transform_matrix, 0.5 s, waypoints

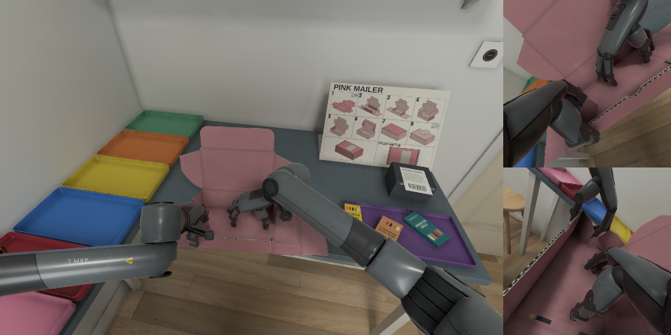R 560 83 798, 1 1 -100, 4 100 1, 80, tips 17 -2 124, 28 93 125, 6 95 124, -17 95 121. L 484 214 830, 0 0 -100, -100 -6 0, 48, tips 17 -15 123, 26 -79 125, 6 -78 125, -15 -78 121. Base. Head 9 41. Camera 130 12 1403, 75 11 -66, 15 -99 0
right matrix: -0.999 0.043 0.007 0.560 0.043 0.999 0.009 0.083 -0.006 0.009 -1.000 0.798; gripper: 0.080; thumb: 0.017 -0.002 0.124; index: 0.028 0.093 0.125; middle: 0.006 0.095 0.124; ring: -0.017 0.095 0.121
left matrix: 0.065 -0.998 0.004 0.484 -0.998 -0.065 -0.002 0.214 0.003 -0.004 -1.000 0.830; gripper: 0.048; thumb: 0.017 -0.015 0.123; index: 0.026 -0.079 0.125; middle: 0.006 -0.078 0.125; ring: -0.015 -0.078 0.121
base: 0.000 0.000 0.000
head: 0.150 0.720

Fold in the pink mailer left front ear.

right matrix: -0.999 0.043 -0.002 0.559 0.043 0.999 -0.005 0.080 0.002 -0.005 -1.000 0.783; gripper: 0.065; thumb: 0.017 0.005 0.125; index: 0.028 0.091 0.126; middle: 0.006 0.094 0.125
left matrix: 0.064 -0.998 0.001 0.478 -0.998 -0.064 -0.003 0.212 0.004 -0.001 -1.000 0.828; gripper: 0.034; thumb: 0.017 -0.027 0.123; index: 0.027 -0.077 0.124; middle: 0.006 -0.071 0.125; ring: -0.015 -0.071 0.121
head: 0.151 0.720
